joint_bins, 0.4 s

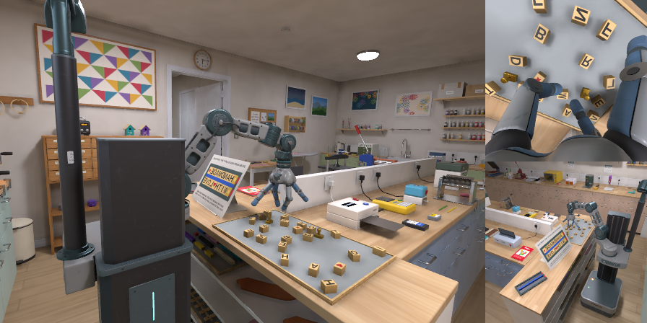R joints 129 -21 28 83 0 70 -92, -173 -539 115, 1 1 -100, 97 -26 0, 26, tips 0 -23 157, 124 0 138, 0 23 157, -124 0 138. Torso joints 576. Base. Camera -852 180 417, 79 -60 -13, -60 -80 3

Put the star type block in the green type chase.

124 152 177 58 128 148 93 42 128 128 128 128 128 128 128 128 128 128 128 128 128 128 128 128
